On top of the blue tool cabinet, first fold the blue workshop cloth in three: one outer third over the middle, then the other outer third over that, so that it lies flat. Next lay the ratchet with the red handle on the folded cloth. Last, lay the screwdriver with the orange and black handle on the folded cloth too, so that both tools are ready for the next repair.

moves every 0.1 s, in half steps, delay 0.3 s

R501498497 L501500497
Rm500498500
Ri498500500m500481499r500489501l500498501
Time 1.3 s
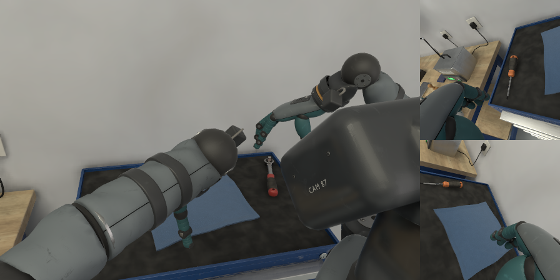C530 R544590396500600500415500553096t515488623i521606624m504606625r487607622l472604602e616584381 L483602350500600500585500447096t515512623i521394624m504394625r487393622l472396602e465557281

Ri496500500m500456485r500458494l502476507
Ri495500500m502446462r502437467l506446496
Rm502461457r503451448l507440468
Ri498500500m502484471l505464455
Rl501491466
Rm500499494l500501485
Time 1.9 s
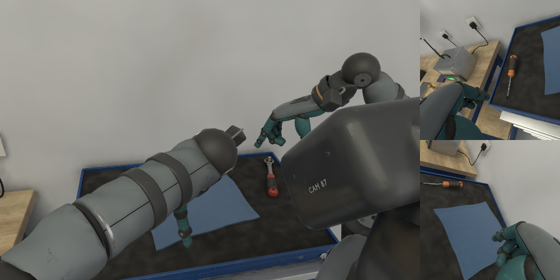C530 R544590396500600500415500553076t515488623i516605624m505551598r489548601l476560605e616584381 L483602350500600500585500447096t515512623i521394624m504394625r487393622l472396602e465557281

R500500496i500499500m500500495r500501495l500501494
R498526508501508502500t500506502i500494502 L492498472
R495566526503522501500t500511501i500489501 L477498434
R493590535504528502500t500511501i500485501 L467498413
R489596537504530502500t500511500i500489500 L463500408
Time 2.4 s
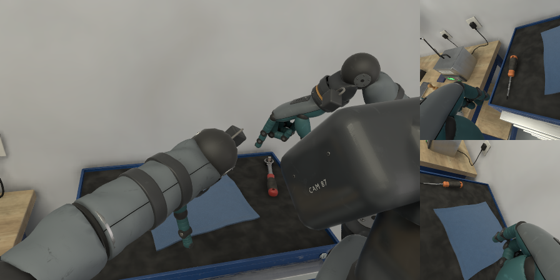C530 R544592397500600500417500556070t515489623i515603624m506543574r490540567l479539560e617584379 L482602348500600500585500447096t515512623i521394624m504394625r487393622l472396602e464557279

R491596540504530502500t500511500i500490500 L464500409
R492598542505530504500t500511500i500489500 L467500413
R492598542505532504500t500511500i500489500 L467500413e495520403
R492596542504532502500t500510500i500489500 L467500410
R490596541505532501500t500510500i500495500 L466498408
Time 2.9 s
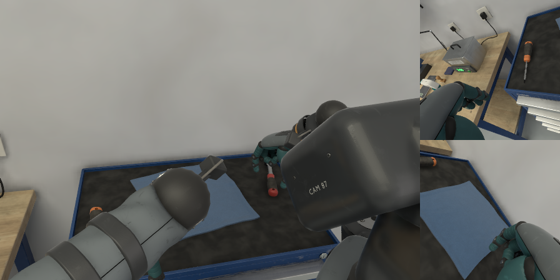C530 R541619409498600503436497576040t515508625i515583626m506543574r490540566l479539559e622581372 L472602324500600500585500447096t515512623i521394624m504394625r487393622l472396602e457562254

R490596541507530503500t500499500 L464498409
R491568528504520502500t500511498i501486497m500500499r500500498l500500499 L474500434
R497528511t500501500i500498500m500500501r500501500l501500500
Rt500507499i500494499m500501500 L501500495
Rt500499501i499506501m500500501r500500501l500500501
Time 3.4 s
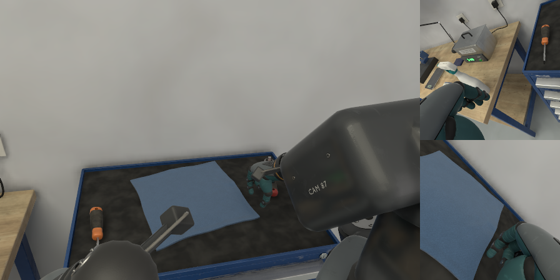C530 R539642419497600505457494590026t515517625i516573626m506543574r490540566l479539559e617582379 L464602302500600500585500447096t515512623i521394624m504394625r487393622l472396602e459570230

hold
Rt500498500
hold
R500498496 L500498496
hold
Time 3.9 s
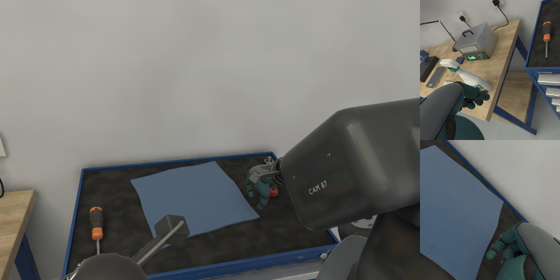C530 R538644420497600506458493591021t515522624i515572625m506543575r490540566l479539560e615583381 L463602301500600500585500447096t515512623i521394624m504394625r487393622l472396602e460572227

hold
R501504497501502502500
R502532496
R502562496500504500500
R502556496
R501534497 L501500497
R502514496
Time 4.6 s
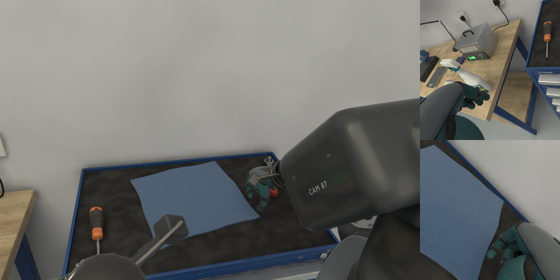C530 R538649420497600506460493591021t515522624i515572625m506543575r490540566l479539560e614584383 L463602300500600500585500447096t515512623i521394624m504394625r487393622l472396602e460572226

hold
hold
hold
R498500501t500503500i500497500
R498500504t500505500i500495500
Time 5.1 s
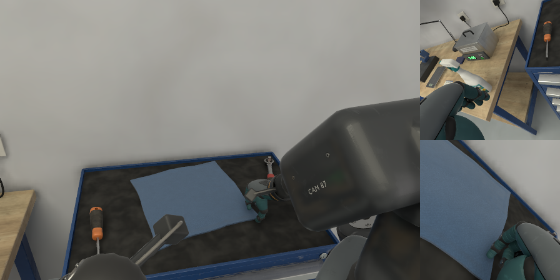C530 R538656419497600506461493592021t515522624i515572625m506543575r490540566l479539560e612585384 L463602300500600500585500447096t515512623i521394624m504394625r487393622l472396602e460572226

R499500503i500495500
R499500503t500504500i500494500
R499500505t500504500i500494500
Ri500494500
R499500503t500504500i501494500
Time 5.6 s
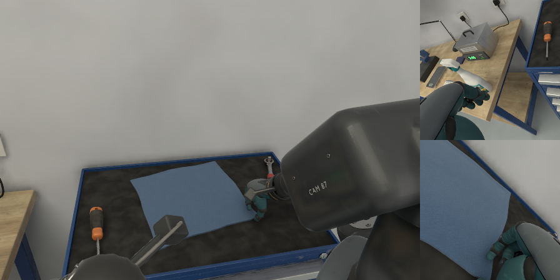C530 R538656420497600506461493592014t515526624i515567626m506543575r490540566l479539560e612585385 L463602300500600500585500447096t515512623i521394624m504394625r487393622l472396602e460572226

R499500503t500504500i501493500
R499500503t500504500i501493499
R499500503t500504500i501493499
R498500501t499504500i500494500
R498500501t499504500i500495500
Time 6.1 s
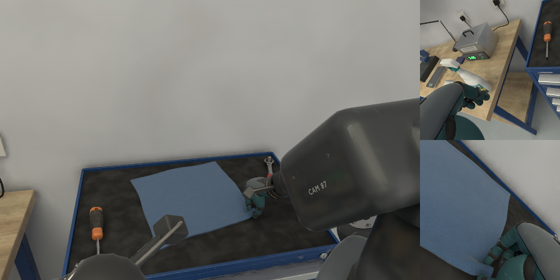C530 R537656422497600506461493592005t515531624i516559626m506543575r490540566l479539560e611586385 L463602300500600500585500447096t515512623i521394624m504394625r487393622l472396602e460572226

Rt500505500i501494499
R500498500t500507500i501493498
R497490499t501508499i501494498
R489480502t501506498i500497499
R466470509t502517495i502486495m500500498r500500498l500500499
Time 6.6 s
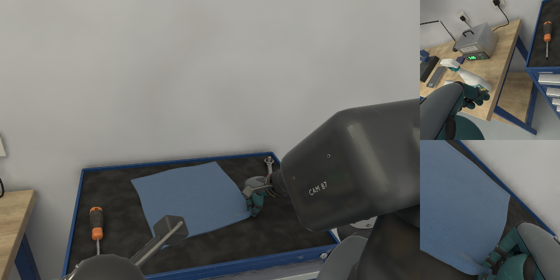C530 R537656423497600506461493592000t514534626i517552626m506543575r490540566l479539560e611586385 L463602300500600500585500447096t515512623i521394624m504394625r487393622l472396602e460572226

R447468513t504528490i505476489m500500497r500500497l501500497
R462480506t504534485i506470484m500500497r500500497
Rm500500497r500500497l501501497
R501498497m500500497r500500497
Rm500500497r500500497l500500498
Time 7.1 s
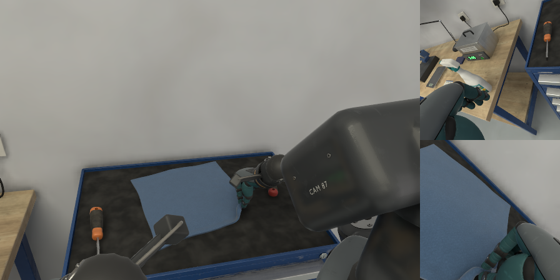C530 R528650425497600506461493592000t514535625i517550625m506543572r490540564l479539557e606589390 L463602301500600500585500447096t515512623i521394624m504394625r487393622l472396602e460572226

Rm500500497r500500497l500500498
Rm500500497l500500498
R483498499m500500497r500501497l500501498
R448496499m500500497l500501498
R422496495l500501498
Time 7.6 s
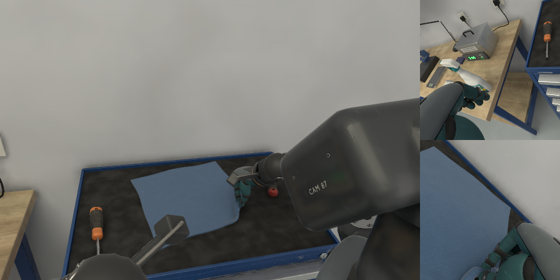C530 R528650425497600506461493592000t514535625i517550625m506543567r491540559l479540554e606589390 L463602300500600500585500447096t515512623i521394624m504394625r487393622l472396602e460572226

R413496487m500501498r499501499
R420494471l500501499e418526530
R432494452m500501499r499501499
R452492435r500501499
R481492421r500501499
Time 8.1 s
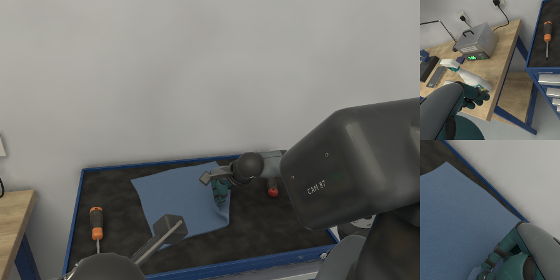C530 R508649423497600506461494592000t514535625i517550625m506544563r490542557l478541551e588597398 L463602301500600500585500447096t515512623i521394624m504394625r487393622l472396602e460572226

R506496431
R527514463
R531522489r500501500
R518512499
hold
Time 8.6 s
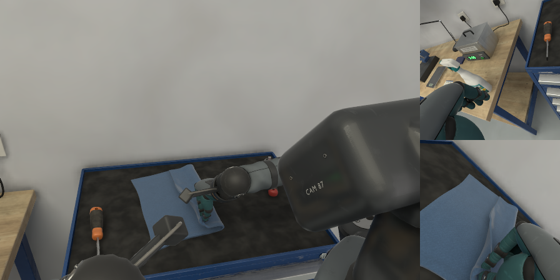C530 R505649407497600507461492592000t514535625i517550625m506545563r490543556l478542551e581600400 L463602300500600500585500447096t515512623i521394624m504394625r487393622l472396602e461571226

hold
hold
R499496498
R497496499t503527489i504477489m500500501r500499501l500499501
R496494498t502509496i501497497m500499505r500500503
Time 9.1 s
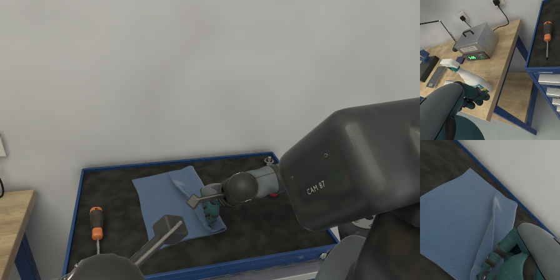C530 R507651407497600506461493592000t514535625i517550625m506545563r490543556l478542551e583600400 L463602300500600500585500447096t515512623i521394624m504394625r487393622l472396602e461572226

R495488496t501491499i498517501m500499509r500498508l501497505
R484458493t501486499i498521500m500501507r500498505l501498505
R469434488t501484500i498521499m500500502r500499503
R443450471500502500500t500492500i499509499m500500502r500500502l500500502
R418478453500504500500t500498500i500501500m500500502l500500502
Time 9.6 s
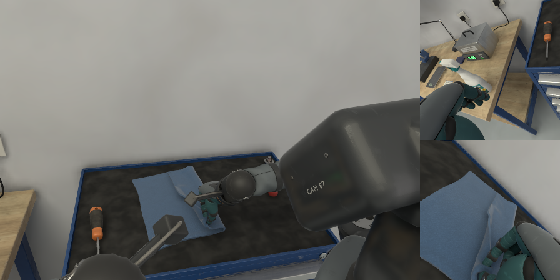C530 R504646406497600506461493592011t515529624i516564626m506544571r490541562l479539555e581599400 L463602300500600500585500447096t515512623i521394624m504394625r487393622l472396602e461572226

R406492444502504499500m500500502r500500502e377510497
R406498444t500501500m500500502r500500502l501500502
R414516449500502500500
R428534454500504500500r500499501l500500501
R460526473501502502500
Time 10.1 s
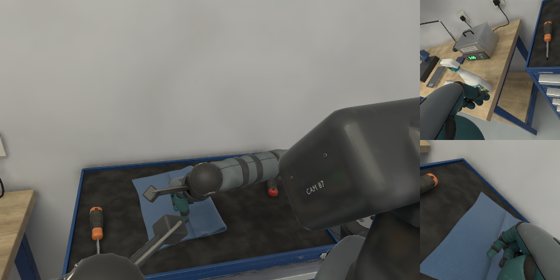C530 R482639395498600507463493593022t515521624i515572625m506544573r490541565l479539559e552601400 L463602300500600500585500447096t515512623i521394624m504394625r487393622l472396602e460571226

hold
R503500501 L504498500
hold
R503506501
R504534502498502501500
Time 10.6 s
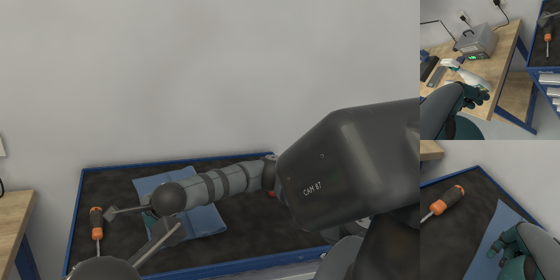C530 R472644389498600507464493593022t515522624i515572625m506544574r490540566l478539559e541604395 L463602300500600500585500447096t515512623i521394624m504394625r487393622l472396602e461571226

R507562503498504501500
R505558501e505520497
R503538501
R503516501
R502504499
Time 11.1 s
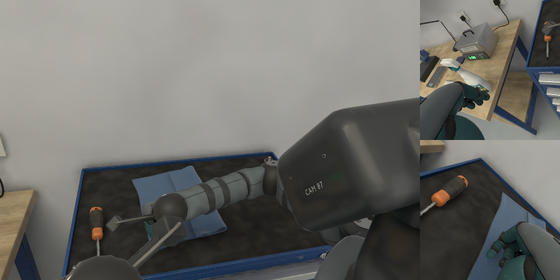C530 R472654389497600506466493594022t515522624i515572625m506544574r490540566l478539559e542609395 L463602300500600500585500447096t515512623i521394624m504394625r487393622l472396602e461571226

hold
hold
R503504501t500502501i499497500
R502502503t501504500i500495500
R501504506t501504500i500495500
R500504507t500506500i500494500
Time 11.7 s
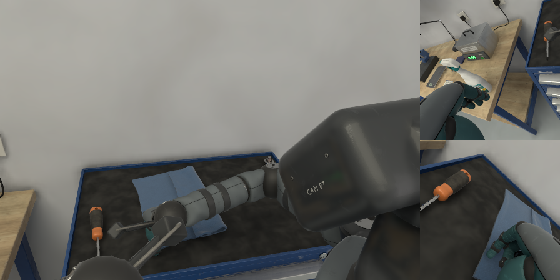C530 R472656389497600506466493594021t514522624i515572625m506544574r490540566l478539559e542609395 L463602300500600500585500447096t515512623i521394624m504394625r487393622l472396602e461571226

R501504506i500494500
R501504506t500506500i500494500
R502504508t501507500i501493500
R502504508t501507500i501493500
R502504508t500507499i501493499
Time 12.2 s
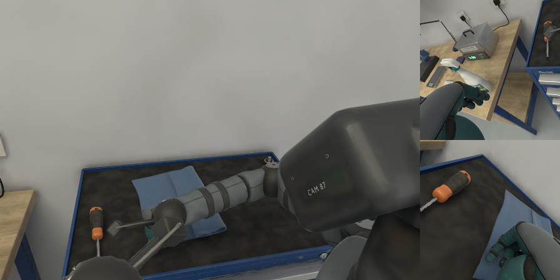C530 R472656390497600506466494594015t514524625i515565626m506544574r490540566l478539559e542609395 L463602300500600500585500447096t515512623i521394624m504394625r487393622l472396602e461571226

R502504508t500508499i501493499
R501504506t500507499i501494500
R501502506t500506500
Rt500506500i501494499
R504502502t500508499i501494498
